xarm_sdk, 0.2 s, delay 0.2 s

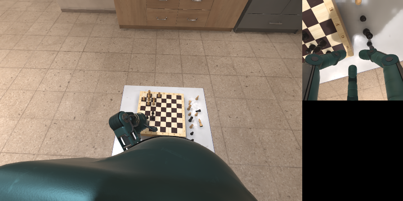R 309 172 524, 0 1 -100, -83 56 1, 30, tips 0 -23 153, 20 11 152, -20 12 153. Camera 94 23 1264, 48 17 -86, 34 -94 0
arm.set_servo_cartesian([309.4, 171.5, 523.6, 179.7, 0.3, -123.8])
arm.set_gripper_position(171)
arm.move_thumb(0.0, -23.3, 152.7)
arm.move_index(19.9, 11.5, 152.0)
arm.move_middle(-20.2, 11.6, 152.6)

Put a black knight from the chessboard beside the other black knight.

arm.set_servo_cartesian([391.9, 146.9, 576.2, 180.1, 0.1, -137.9])
arm.move_index(19.8, 11.8, 152.0)
arm.move_middle(-20.0, 11.5, 151.8)
